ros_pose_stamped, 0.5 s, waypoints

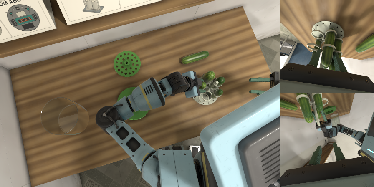R 378 -104 269, 7 99 -14, -100 7 0, 38. L 415 57 112, 10 -70 -70, 99 14 0, 41. Base. Camera 184 353 1118, 19 0 -98, 0 -100 0
right_pose: {position: {x: 0.3783, y: -0.1038, z: 0.2692}, orientation: {x: -0.515, y: 0.551, z: 0.448, w: 0.481}}
right_gripper: {position: 0.0376}
left_pose: {position: {x: 0.4152, y: 0.0569, z: 0.1118}, orientation: {x: 0.607, y: 0.696, z: -0.252, w: 0.290}}
left_gripper: {position: 0.0412}
base: {forward: 0.0000, left: 0.0000, turn_left: 0.000}

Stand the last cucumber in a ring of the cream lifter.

right_pose: {position: {x: 0.3783, y: -0.1038, z: 0.2693}, orientation: {x: -0.515, y: 0.551, z: 0.448, w: 0.481}}
left_pose: {position: {x: 0.4303, y: 0.1023, z: 0.1575}, orientation: {x: 0.470, y: 0.792, z: -0.300, w: 0.249}}
left_gripper: {position: 0.0591}
base: {forward: -0.0001, left: 0.0000, turn_left: 0.000}
